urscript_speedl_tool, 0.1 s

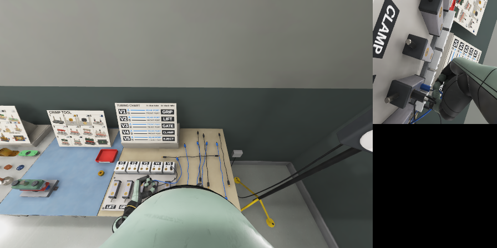R -196 820 248, 71 40 58, -63 0 78, 0, tips 20 47 129, 25 64 131, 8 52 86, -13 49 76. Base. Head 0 49. Camera 903, 0 75 66, 100 0 0

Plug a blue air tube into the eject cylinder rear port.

speedl(in_tool([0.000, 0.000, 0.000, 0.00, 0.00, 0.00]), a=5)
rq_move(238)
set_thumb([0.004, -0.018, 0.002])
set_index([0.008, 0.018, 0.006])
set_middle([0.000, 0.000, 0.000])
set_ring([0.000, 0.000, 0.000])
set_base([0.000, 0.000, 0.00])
set_head([0.00, 0.00])
